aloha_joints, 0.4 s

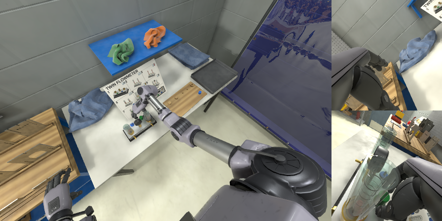R joints 41 -3 53 41 -91 -74, 588 -110 878, -11 13 -99, 17 98 11, 36, tips 14 20 125, 23 71 125, 5 71 126, -11 40 65, -27 37 58. L joints -21 21 136 2 -49 14, 433 322 1016, 48 6 -88, -88 8 -47, 96, tips 15 12 123, 26 -105 124, 5 -106 125, -16 -106 122, -40 -102 103. Torso joints 520. Base. Head -39 62. Camera 210 -40 1614, 36 -29 -88, -63 -78 0
[-0.370, 0.364, 2.370, 0.028, -0.856, 0.243, 1.00, 0.015, 0.012, 0.123, 0.026, -0.105, 0.124, 0.005, -0.106, 0.125, -0.016, -0.106, 0.122, -0.040, -0.102, 0.103, 0.723, -0.053, 0.931, 0.719, -1.589, -1.285, 0.38, 0.014, 0.020, 0.125, 0.023, 0.071, 0.125, 0.005, 0.071, 0.126, -0.011, 0.040, 0.065, -0.027, 0.037, 0.058, 0.520, 0.000, 0.000, 0.000, -0.679, 1.084]

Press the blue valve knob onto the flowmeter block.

[-0.369, 0.359, 2.371, 0.028, -0.857, 0.239, 1.00, 0.015, 0.012, 0.123, 0.026, -0.105, 0.124, 0.005, -0.106, 0.125, -0.016, -0.106, 0.122, -0.040, -0.102, 0.103, 0.692, -0.033, 1.061, 0.733, -1.643, -1.197, 0.39, 0.015, 0.020, 0.125, 0.023, 0.073, 0.125, 0.005, 0.073, 0.126, -0.011, 0.040, 0.066, -0.027, 0.038, 0.059, 0.520, 0.000, 0.000, 0.000, -0.679, 1.083]
